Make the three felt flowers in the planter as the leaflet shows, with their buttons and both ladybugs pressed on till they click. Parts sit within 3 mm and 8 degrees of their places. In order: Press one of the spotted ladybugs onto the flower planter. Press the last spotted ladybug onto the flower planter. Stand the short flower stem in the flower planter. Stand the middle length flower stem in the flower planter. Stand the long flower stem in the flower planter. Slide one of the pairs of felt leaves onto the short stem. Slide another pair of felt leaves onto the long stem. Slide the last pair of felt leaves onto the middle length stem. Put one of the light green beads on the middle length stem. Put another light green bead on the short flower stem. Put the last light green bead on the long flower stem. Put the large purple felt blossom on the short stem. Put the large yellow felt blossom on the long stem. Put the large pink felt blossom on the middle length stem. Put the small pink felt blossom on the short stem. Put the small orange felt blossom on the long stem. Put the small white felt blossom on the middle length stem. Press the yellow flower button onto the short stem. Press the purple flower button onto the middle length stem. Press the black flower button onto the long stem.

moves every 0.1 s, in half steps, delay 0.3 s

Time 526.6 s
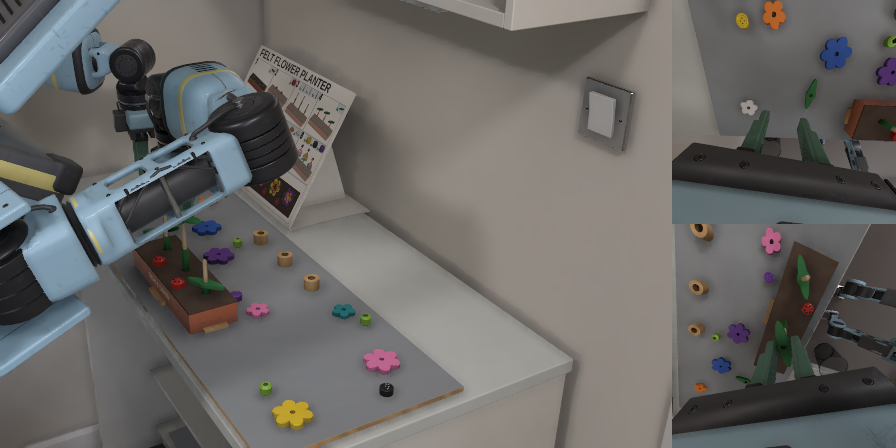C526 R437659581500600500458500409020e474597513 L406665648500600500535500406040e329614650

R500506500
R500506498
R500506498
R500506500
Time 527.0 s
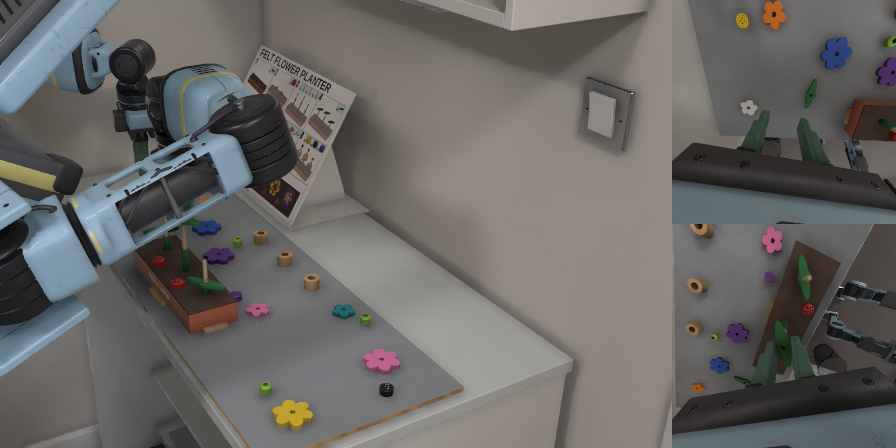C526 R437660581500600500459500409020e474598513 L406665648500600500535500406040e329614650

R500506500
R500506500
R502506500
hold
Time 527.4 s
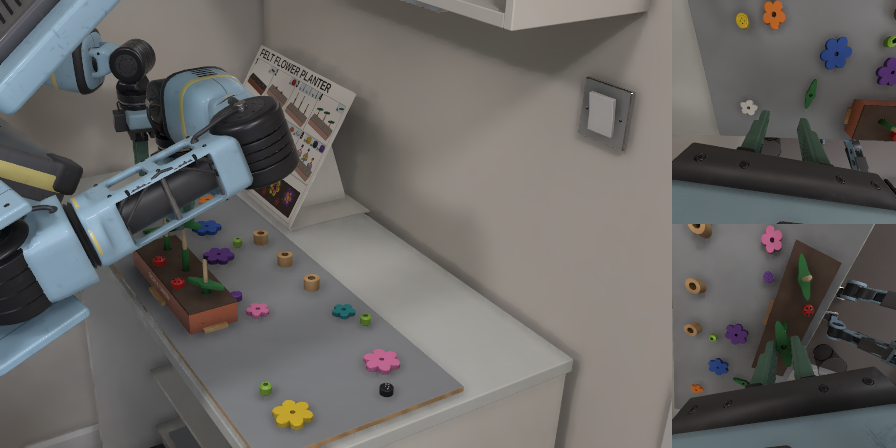C526 R437661580500600500459500409020e475598513 L406665648500600500535500406040e329614650

hold
hold
R498504500
R498510498
R500518498
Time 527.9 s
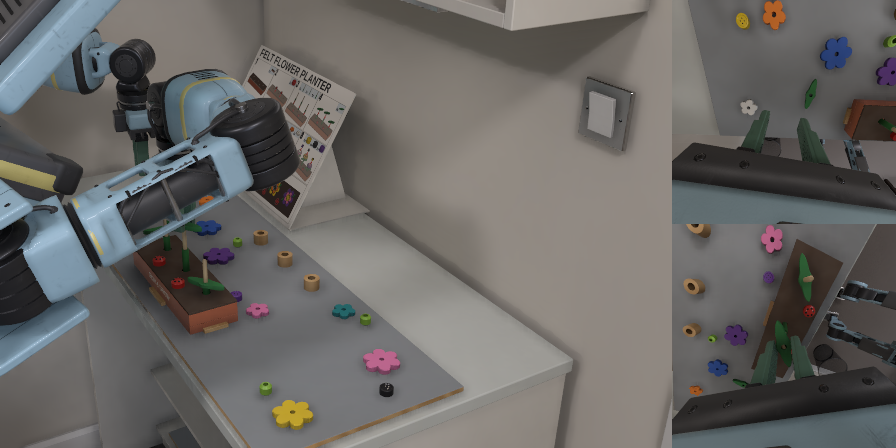C526 R437662580500600500459500409020e475599514 L406665648500600500535500406040e329614650

R500522500
R498524502
R498524502e497506506
R500522500
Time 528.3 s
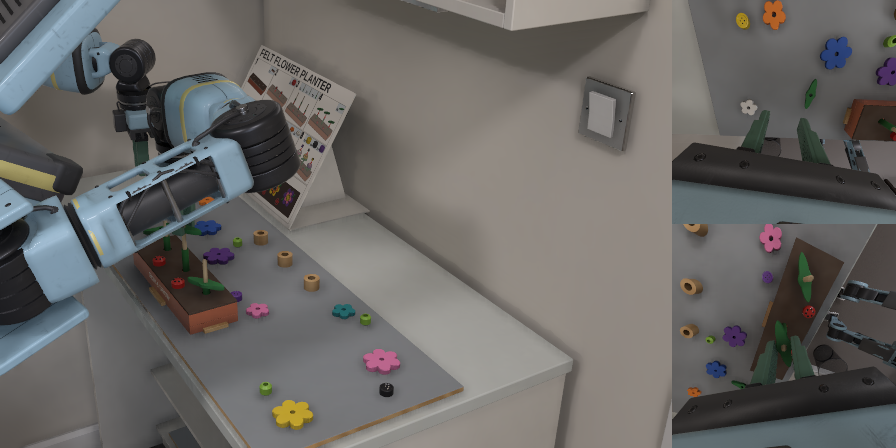C526 R437664580500600500459500409020e475600514 L406665648500600500535500406040e329614650

R500518498
R500512498
R500512500
R500508500
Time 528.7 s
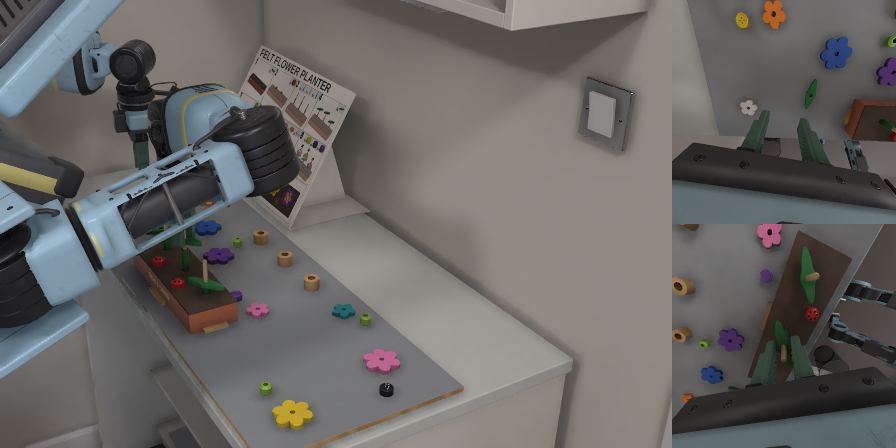C526 R437670580500600500459500409020e475602515 L406665648500600500535500406040e329615650

R498506500
hold
hold
hold
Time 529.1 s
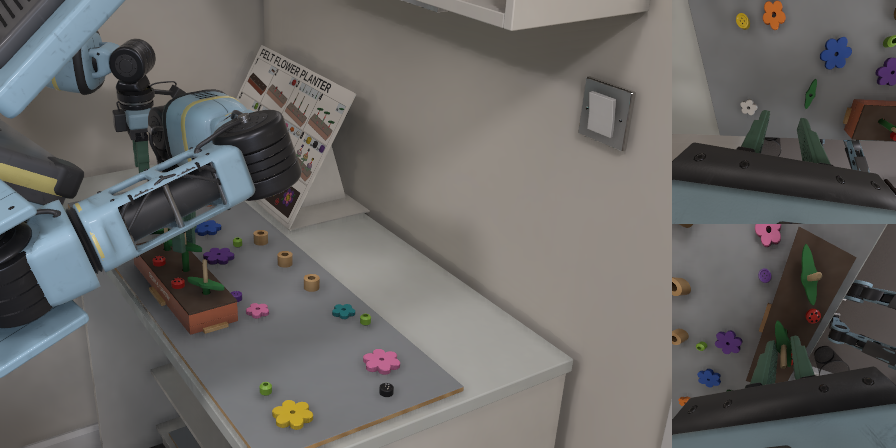C526 R437672580500600500459500409020e475603515 L406665648500600500535500406040e329615650

R500500500500500500518
hold
hold
hold
hold
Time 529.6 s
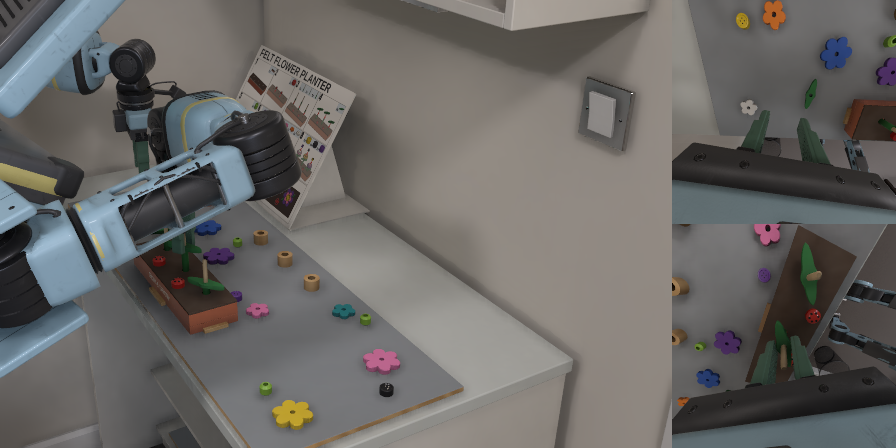C526 R436672580500600500459500409026e475603515 L406665648500600500535500406040e329615650

hold
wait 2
R502486502500500500503
R502468502
R500446500500500500495
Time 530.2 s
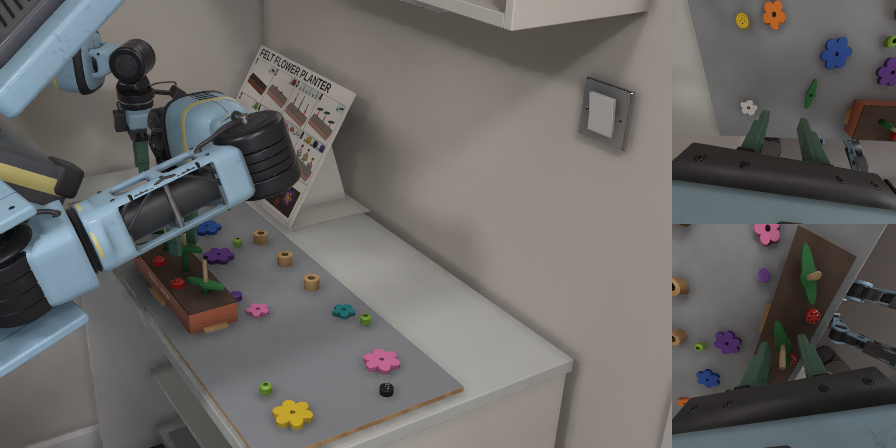C526 R436672580500600500459500409038e475603515 L406665648500600500535500406040e329615650

R501432496
R510428483500494500500
R521436465500486500500e512466457
R532466442500478500500
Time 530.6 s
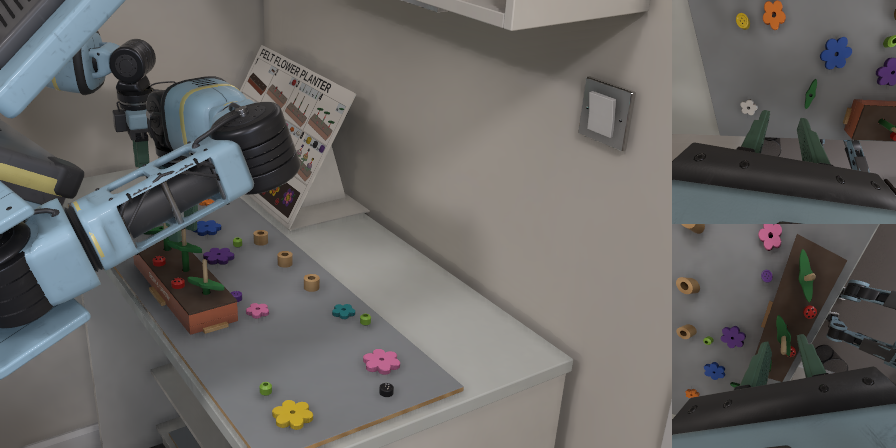C526 R437664580500600500459500409036e475600514 L406665648500600500535500406040e329615650

R538500427500472500500
R543520419498470500500
R545520419498470500500
R545518419500468500500e528518411
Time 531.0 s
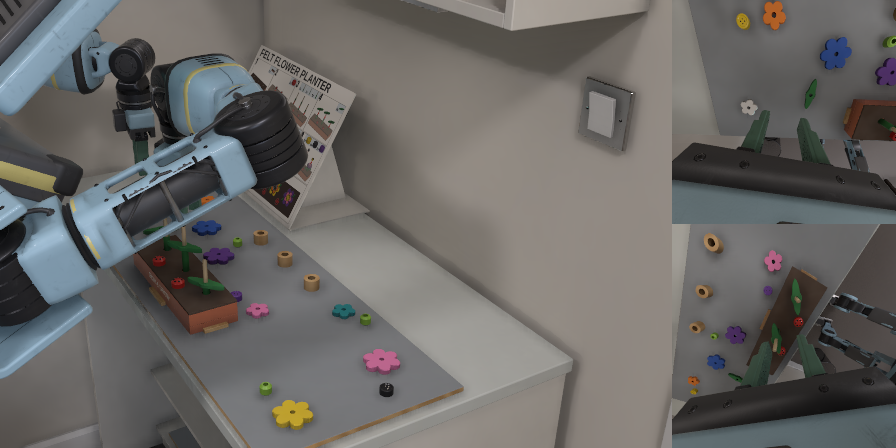C526 R442654571500600500471501404036e478594505 L406665648500600500535500406040e329614650

R545514419500468500500
R544514417498468500500
R544516415498468500500
R546516417500470500500
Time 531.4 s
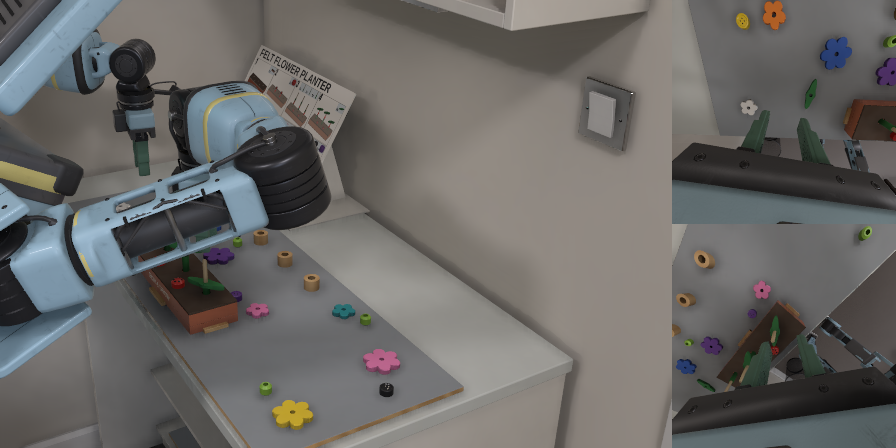C526 R452658553500600501494501400036e485599486 L406665648500600500535500406040e329614650

R544516417500470500500e496524400
R546516415498470500500
R546516417498468500500
R545518419498468500500
